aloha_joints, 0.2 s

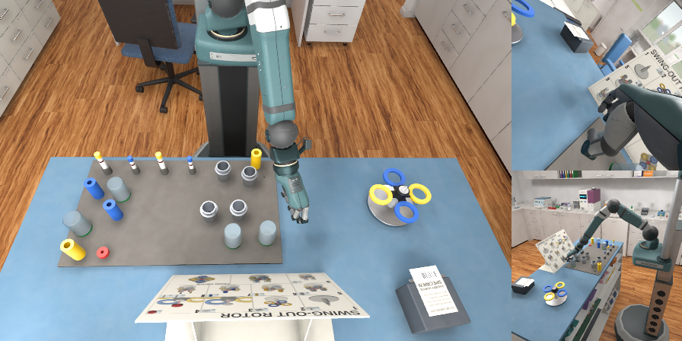R joints -17 48 97 -3 -5, 656 192 99, 3 -5 -100, 93 36 1, 23, tips 16 20 106, 16 73 107, 6 43 74. Torso joints 748. Base. Camera 1039 51 862, -56 5 -83, 2 100 4
[-0.293, 0.846, 1.693, -0.055, -0.092, 0.24, 0.016, 0.020, 0.106, 0.016, 0.073, 0.107, 0.006, 0.043, 0.074, 0.748, 0.000, 0.000, 0.000]

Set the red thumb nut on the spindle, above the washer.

[-0.204, 0.840, 1.712, -0.068, -0.087, 0.24, 0.016, 0.020, 0.106, 0.016, 0.074, 0.107, 0.006, 0.044, 0.074, 0.748, 0.000, 0.000, 0.000]
